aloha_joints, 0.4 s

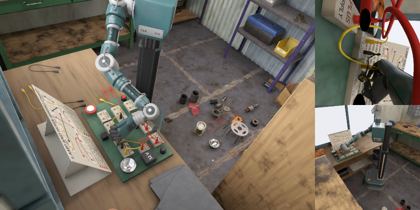R joints 57 -1 -84 59 2 -109 46, 590 -36 845, -13 -81 -57, 99 -16 0, 2, tips 17 34 107, 18 59 108, 6 43 74, -10 40 66, -22 39 60. Torso joints 724. Base. Camera 1211 182 1791, -67 -3 -74, -19 97 14
[0.993, -0.025, -1.459, 1.031, 0.029, -1.905, 0.811, 0.02, 0.017, 0.034, 0.107, 0.018, 0.059, 0.108, 0.006, 0.043, 0.074, -0.010, 0.040, 0.066, -0.022, 0.039, 0.060, 0.724, 0.000, 0.000, 0.000]

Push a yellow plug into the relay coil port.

[0.993, -0.025, -1.458, 1.031, 0.029, -1.904, 0.811, 0.00, 0.018, 0.042, 0.102, 0.020, 0.048, 0.103, 0.006, 0.043, 0.072, -0.010, 0.040, 0.064, -0.021, 0.039, 0.058, 0.724, 0.000, 0.000, 0.000]
